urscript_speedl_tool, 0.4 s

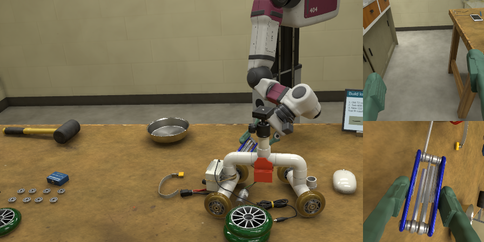R 148 614 1110, -78 60 -16, -62 -74 28, 36. L 1056 441 1562, -16 22 -96, -97 -21 11, 100. Camera 669, -4 42 91, 100 9 0

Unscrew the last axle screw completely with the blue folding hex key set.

speedl(in_tool([0.002, -0.010, -0.003, -0.61, 0.00, -0.34]), a=5) # right
rq_move(254) # right
speedl(in_tool([0.000, 0.000, 0.000, 0.00, 0.00, 0.00]), a=5) # left
rq_move(0) # left
